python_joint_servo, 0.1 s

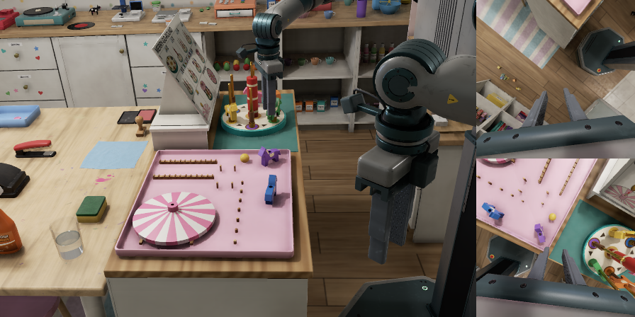R joints 46 71 -65 125 -111 84 43, 432 -392 925, 0 0 -100, 16 -99 0, 34. L joints 36 86 -31 129 91 -96 170, 397 473 1095, 0 0 -100, -78 -63 0, 42. Torso joints 823. Base. Camera 647 1000 1570, -7 -86 -50, -99 11 -5
right.servo_j([0.803, 1.241, -1.131, 2.182, -1.932, 1.466, 0.746])
right.gripper.move(0.034)
left.servo_j([0.630, 1.509, -0.542, 2.247, 1.585, -1.670, 2.960])
left.gripper.move(0.042)
torso.move(0.823)
base.move(0.000, 0.000, 0.000)

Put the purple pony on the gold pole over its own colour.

right.servo_j([0.796, 1.100, -1.190, 2.152, -2.028, 1.478, 0.548])
left.servo_j([0.630, 1.510, -0.542, 2.247, 1.585, -1.668, 2.959])
